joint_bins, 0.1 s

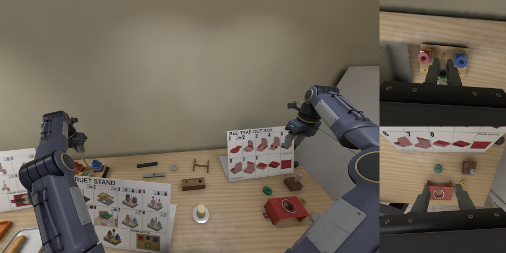R joints 27 26 16 56 -26 94 -29, 491 -456 326, -1 0 -100, 22 -97 0, 48. L joints 28 53 -9 25 -10 81 -30, 589 592 196, 14 11 -98, 9 -99 -9, 15. Torso joints 595. Base. Camera 61 -1 744, 80 -1 -60, -1 -100 0

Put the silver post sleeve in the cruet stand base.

128 128 128 128 128 128 128 112 128 128 128 129 128 127 128 0 128 128 128 128
